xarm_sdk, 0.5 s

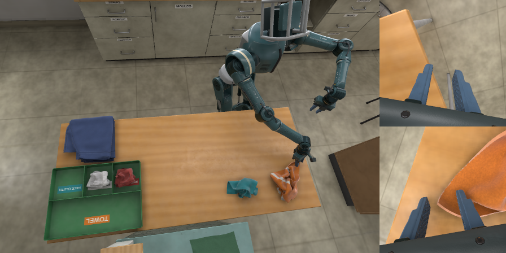R 702 -113 23, 47 0 -88, 0 -100 0, 40. L 503 153 161, 0 0 -100, 87 50 0, 30. Base. Camera 450 -959 1323, -26 29 -92, 60 80 8
right.set_servo_cartesian([702.5, -112.8, 22.6, 179.8, -28.1, -0.1])
right.set_gripper_position(310)
left.set_servo_cartesian([502.6, 152.8, 161.4, 179.9, 0.2, 119.7])
left.set_gripper_position(235)
base.move(0.0, 0.0, 0.0)

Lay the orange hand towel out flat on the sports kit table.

right.set_servo_cartesian([706.0, -112.4, 16.3, 179.9, -28.1, -0.1])
left.set_servo_cartesian([502.6, 152.9, 161.3, 179.9, 0.2, 119.7])
base.move(0.0, -0.1, 0.0)
